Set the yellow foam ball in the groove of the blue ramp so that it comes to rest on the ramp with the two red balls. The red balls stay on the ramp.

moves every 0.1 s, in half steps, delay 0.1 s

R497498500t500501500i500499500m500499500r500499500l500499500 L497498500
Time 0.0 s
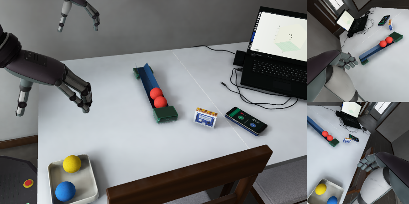C539 R451594359500600499595500530114t515476637i521609641m504609641r487610636l472611618e340512341 L434606488500600499404499470114t515524637i521391641m504391641r487390636l472389618e323515491

R496514508500498500500t500511502i500488500m500488500r500488500l501490503
R495540519500492500500l501489502
R495572535500486500500t500517501i500489500m500488500r500488500l500485501
R493600545500482500500t500512500i500488500m500488500r500488500l500488500
R494614549500478500500t500505501i500497500m500499500r500494500l500497500
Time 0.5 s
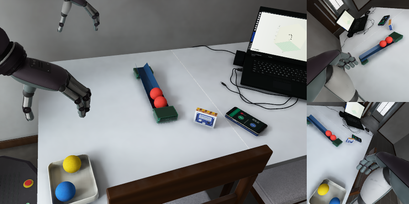C539 R451602363500600499594500535089t515491640i521596641m504596641r487596636l473595621e343512341 L434606488500600499404499470114t515524637i521391641m504391641r487390636l472389618e323515491

R493620545500478500500t500517501i500489499m500494499r500494500l500497500
R494622539500476500500t500504501i500498500m500499500r500497500
R493624532500478500500t501517500i500491500m500493500
R494610524500480500500t500493499i500501501m500497501
R493586516500484500500i500501500m500498500
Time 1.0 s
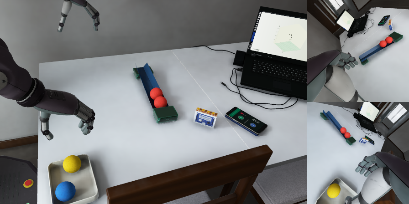C539 R451627371500600498587501550064t515507641i521585641m504588640r488588636l473590621e359513340 L434606488500600499404499470114t515524637i521391641m504391641r487390636l472389618e323515491

R495564512500488500500
R495554509500490500500
R496552508500492500500
R497556505499490498500t500499500
R498560504499490498500e558516522
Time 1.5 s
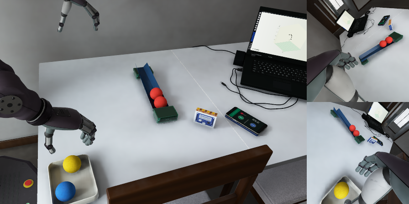C539 R450641374499600498582502557075t515497640i521587641m504587640r488588636l473590621e371517340 L434606488500600499404499470114t515524637i521391641m504391641r487390636l472389618e323515491

R498552504500490500500e549516519
R497532503e531510513
Re514504504
hold
hold
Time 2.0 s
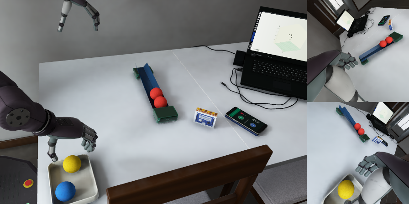C539 R450649374499600498579502561075t515497640i521587641m504587640r488588636l473590621e380519343 L434606488500600499404499471114t515524637i521391641m504391641r487390636l472389618e323515491

hold
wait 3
R497496500
hold
hold
hold
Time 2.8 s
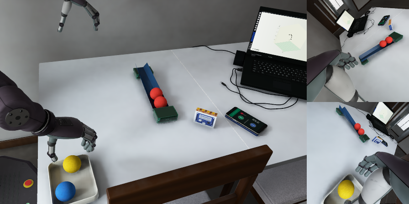C539 R450649374499600498579502561075t515497640i521587641m504587640r488588636l473590621e380519343 L434606488500600499404499470114t515524637i521391641m504391641r487390636l472389618e323515491

R497504500
R497526500
R498550501499500498500
R500562500
R500556500
R499536498
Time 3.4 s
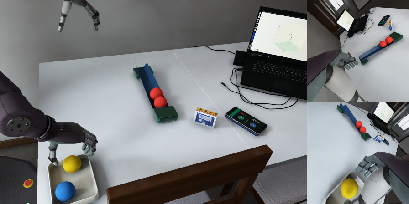C539 R450656375499600498579502561075t515497640i521587641m504587640r488588636l473590621e386521346 L434606488500600499404499470114t515524637i521391641m504391641r487390636l472389618e323515491

R499518498
hold
hold
hold
Rt500506500i500494500m500494500r500494500l500494500
Rt500512500i500488500m500488500r500488500l500488500
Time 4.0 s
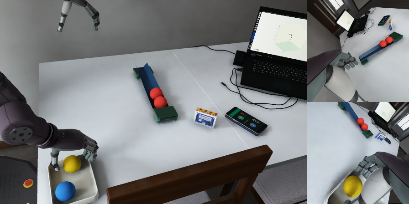C539 R450661374500600498579502561075t515497640i521587641m504587640r488588636l473590621e391523348 L434606488500600499404499471114t515524637i521391641m504391641r487390636l472389618e323515491

Ri500488500m500488500r500488500l500488500
Rt500509500i500490500m500494500r500494500l500495500
Rt500506500m500495500r500495500l500495500
Rt500497500i500499500m500499500r500494500l500494500
Rt500501499i500497499m500496499r500493500l500493500
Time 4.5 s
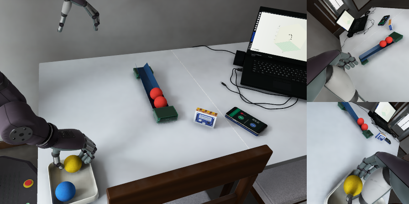C539 R450661374500600498579502561048t515510640i521573641m504575641r488575636l473578621e391523348 L434606488500600499404499470114t515524637i521391641m504391641r487390636l472389618e323515491

Rt501507499i500493498m500495499r500494500l500494500
R497494500i500493499r500496500
R498478501t500507500i500494500m500496500r500497500l500497500
R500458503t500507500i500494500m500495500r500496500l500496500
R505430509t500505500r500495500l500495500
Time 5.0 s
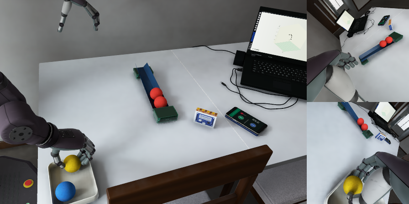C539 R450660374500600498579502561039t515514639i521567640m504569640r488566636l473569621e390523348 L434606488500600499404499471114t515524637i521391641m504391641r487390636l472389618e323515491

R508410516t500503500m500496500r500495500l500495500
R513408525m500496500r500495500l500495500
R516420531t500502500i500497500
R512450527
R506474516r500499500l500499500
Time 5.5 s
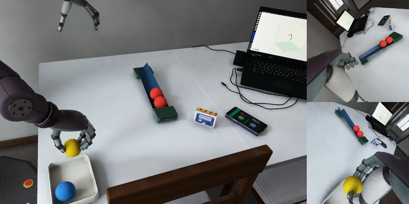C539 R452644378500600498579502561035t515514640i521564640m504565641r488559636l473561621e377518343 L434606488500600499404499471114t515524637i521391641m504391641r487390636l472389618e323515491

Rm500498500r500499500l500499500
Rt500502500
Rr500499500l500499500
Rm500497500
R506492513502500499500m500498499
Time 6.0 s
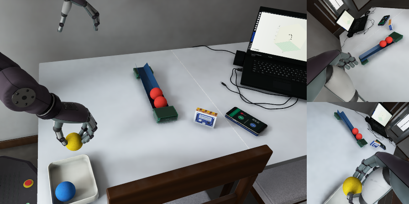C539 R453641380500600498579502561036t515513640i521564641m504564641r488557636l473560621e376517343 L434606488500600499404499470114t515524637i521391641m504391641r487390636l472389618e323515491

R519482536m500498499r500499500
R537472566504500499500m500498499l500499500
R550464594504500499500i500498500
R561464611504500499500
R566466620506500498500
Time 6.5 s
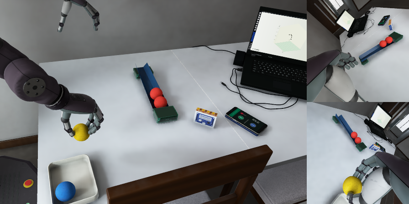C539 R458637389500600499579500561035t515513640i521563641m504563641r488556636l473559621e379517347 L434606488500600499404499470114t515524637i521391641m504391641r487390636l472389618e323515491

R568474623506500498500
R567478621506500498500
R568482623506500498500
R571482623506500498500
R574486623507500496500
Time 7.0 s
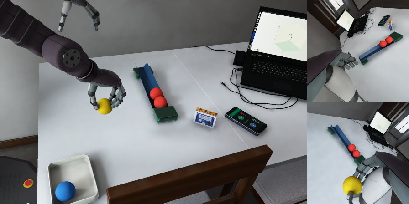C539 R471633412500600503579498561035t515513640i521563641m504563641r488556636l473559621e389520362 L434606488500600499404499470114t515524637i521391641m504391641r487390636l472389618e323515491

R572488624
R568494623507500496500
R568498623
R570504621507500496500
R571508623
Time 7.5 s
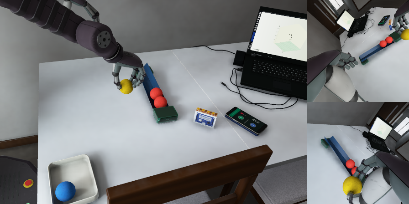C539 R488631440502600507579494561035t515513640i521563641m504563641r488556636l473559621e401529377 L434606488500600499404499470114t515524637i521391641m504391641r487390636l472389618e323515491

R571516623507500496500
R571522620507500496500
R569534614
R567544605507502496500
R555552587
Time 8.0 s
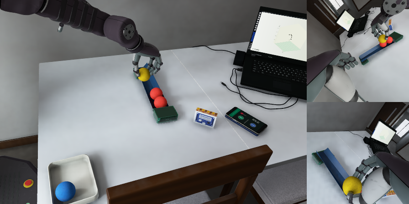C539 R503634466503599511579491561035t515513640i521563641m504563641r488556636l473559621e413547392 L434606488500600499404499470114t515524637i521391641m504391641r487390636l472389618e323515491

R540554563
R522544536505500496500
R510528515503500497500
hold
hold
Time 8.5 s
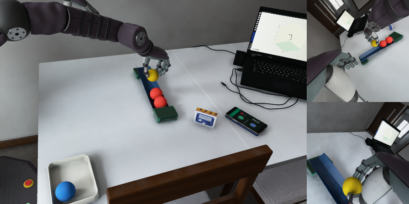C539 R511644479504599514579489560035t515513640i521563641m504563641r488556636l473559621e418565402 L434606488500600499404499471114t515524637i521391641m504391641r487390636l472389618e322515491

R499498498
hold
R499502498
R499520498
R497540497
R497552497
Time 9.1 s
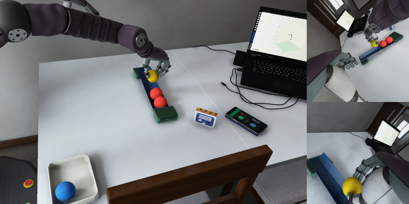C539 R511645480504599515579488560035t515513640i521563641m504563641r488556636l473559621e418565403 L434606488500600499404499470114t515524637i521391641m504391641r487390636l472389618e323515491

R497552497
R499542498
R497532500
R497518500
hold
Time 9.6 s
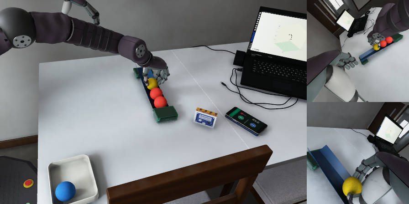C539 R511656480504599514579488560035t515513640i521563641m504563641r488556636l473559621e419570404 L434606488500600499404499470114t515524637i521391641m504391641r487390636l472389618e323515491

hold
hold
hold
R499500498t500502500i500499500m500500499r500502500l500502500
Rt500497500i500507500m500507500r500512501l500511501
Rt500492500i500515500m500515500r500519500l500522501
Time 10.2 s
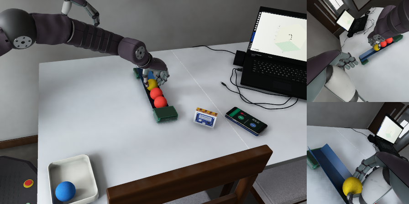C539 R511657480504599514579488560036t515513640i521563641m504563641r488557636l473559621e419571405 L434606488500600499404499470114t515524637i521391641m504391641r487390636l472389618e323515491

R497494497t500491499i500516499m500516500r500522500
R496480495t500493499i500511499
R493460495l500507499
R488432492t500499500l500504499
R480408485e486432470
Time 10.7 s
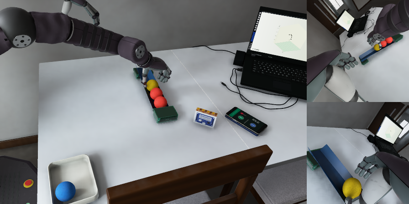C539 R511655479504599514579488560063t515503639i521581640m504581641r488581636l473582622e419569404 L434606488500600499404499470114t515524637i521391641m504391641r487390636l472389618e323515491

R461394472
R445392462
R437408456
R440432459
R457462471
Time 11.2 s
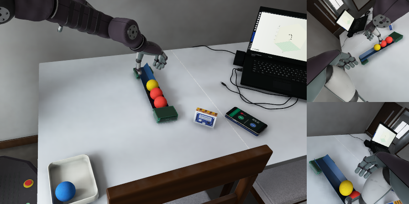C539 R503635474505599515579487560063t515503640i521581640m504581641r488582636l473584621e413550397 L434606488500600499404499471114t515524637i521391641m504391641r487390636l472389618e323514491

R477482485
hold
hold
hold
hold
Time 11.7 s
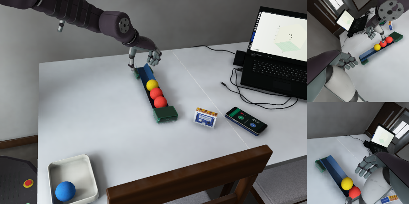C539 R498630471504599515579488560063t515503640i521581640m504581641r488582636l473584621e409543394 L434606488500600499404499470114t515524637i521391641m504391641r487390636l472389618e323514491

hold
hold
hold
hold
hold
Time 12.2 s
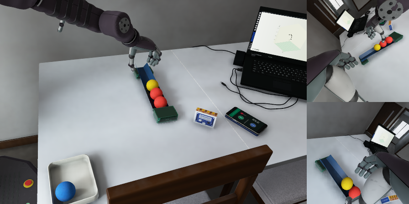C539 R498630471504599515579488560063t515503640i521581640m504581641r488582636l473584621e409543394 L434606488500600499404499471114t515524637i521391641m504391641r487390636l472389618e323514491

hold
hold
hold
hold
hold
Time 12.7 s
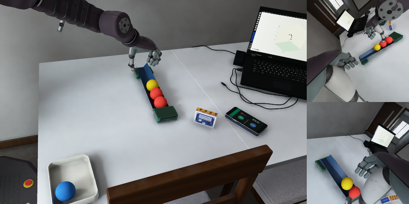C539 R498630471504599514579488560063t515503640i521581640m504581641r488582636l473584621e409543394 L434606488500600499404499471114t515524637i521391641m504391641r487390636l472389618e323514491

done
